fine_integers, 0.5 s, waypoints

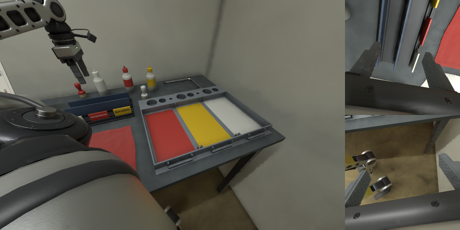R 378 -172 1046, 20 51 -84, 93 -36 0, 110. L 203 644 1019, 0 0 -100, -48 -88 0, 68. Base. Head 42 42. Camera 102 56 1227, 55 50 -67, 67 -74 0
37834,-17194,104636,-22595,-15431,-6741,11000,20311,64408,101901,30425,-7754,27,6778,0,0,0,7328,7326

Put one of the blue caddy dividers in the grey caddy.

37835,-17195,104636,-22594,-15432,-6741,11000,20194,64375,97962,30449,-7678,18,4760,-6,2,1,7324,7327
